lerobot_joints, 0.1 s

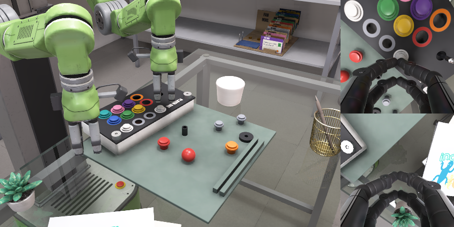R joints 7 -29 93 43 52 -139 89, 461 -248 114, -3 -2 -100, 73 -68 -1, 0, tips 18 -4 147, 18 6 147, -18 6 146, -18 -5 146. L joints -23 -6 55 67 112 158 77, 469 31 99, -1 0 -100, -54 84 0, 0, tips 18 6 146, 18 -7 146, -18 -7 146, -18 6 146. Torso joints 663. Base. Camera 912 -600 551, -47 69 -55, 84 55 -2
{"right_j1.pos": 6.6, "right_j2.pos": -28.5, "right_j3.pos": 92.8, "right_j4.pos": 42.8, "right_j5.pos": 51.7, "right_j6.pos": -138.8, "right_j7.pos": 89.1, "right_grip.pos": 0, "right_thumb_x.pos": 18.2, "right_thumb_y.pos": -4.3, "right_thumb_z.pos": 146.7, "right_index_x.pos": 18.4, "right_index_y.pos": 6.4, "right_index_z.pos": 147.0, "right_middle_x.pos": -18.4, "right_middle_y.pos": 6.2, "right_middle_z.pos": 146.2, "right_ring_x.pos": -18.4, "right_ring_y.pos": -4.7, "right_ring_z.pos": 146.3, "left_j1.pos": -22.9, "left_j2.pos": -5.8, "left_j3.pos": 54.7, "left_j4.pos": 67.2, "left_j5.pos": 111.6, "left_j6.pos": 158.0, "left_j7.pos": 77.2, "left_grip.pos": 0, "left_thumb_x.pos": 18.4, "left_thumb_y.pos": 6.2, "left_thumb_z.pos": 146.4, "left_index_x.pos": 18.4, "left_index_y.pos": -6.6, "left_index_z.pos": 146.3, "left_middle_x.pos": -18.4, "left_middle_y.pos": -6.8, "left_middle_z.pos": 145.9, "left_ring_x.pos": -18.4, "left_ring_y.pos": 6.1, "left_ring_z.pos": 146.0, "t1.pos": 662.6, "forward.pos": 0.0, "left.pos": 0.0, "turn_left.pos": 0.0}

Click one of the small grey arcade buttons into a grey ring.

{"right_j1.pos": 6.6, "right_j2.pos": -28.6, "right_j3.pos": 92.8, "right_j4.pos": 42.7, "right_j5.pos": 51.7, "right_j6.pos": -138.8, "right_j7.pos": 89.1, "right_grip.pos": 0, "right_thumb_x.pos": 18.3, "right_thumb_y.pos": 5.5, "right_thumb_z.pos": 142.0, "right_index_x.pos": 18.4, "right_index_y.pos": -8.4, "right_index_z.pos": 139.9, "right_middle_x.pos": -18.4, "right_middle_y.pos": -6.4, "right_middle_z.pos": 140.5, "right_ring_x.pos": -18.4, "right_ring_y.pos": 8.7, "right_ring_z.pos": 140.3, "left_j1.pos": -18.9, "left_j2.pos": 5.0, "left_j3.pos": 47.1, "left_j4.pos": 62.1, "left_j5.pos": 116.9, "left_j6.pos": 151.7, "left_j7.pos": 73.1, "left_grip.pos": 5, "left_thumb_x.pos": 18.4, "left_thumb_y.pos": 12.5, "left_thumb_z.pos": 146.8, "left_index_x.pos": 18.4, "left_index_y.pos": -11.6, "left_index_z.pos": 146.5, "left_middle_x.pos": -18.4, "left_middle_y.pos": -11.4, "left_middle_z.pos": 146.1, "left_ring_x.pos": -18.4, "left_ring_y.pos": 11.7, "left_ring_z.pos": 146.2, "t1.pos": 662.7, "forward.pos": 0.0, "left.pos": 0.0, "turn_left.pos": 0.0}
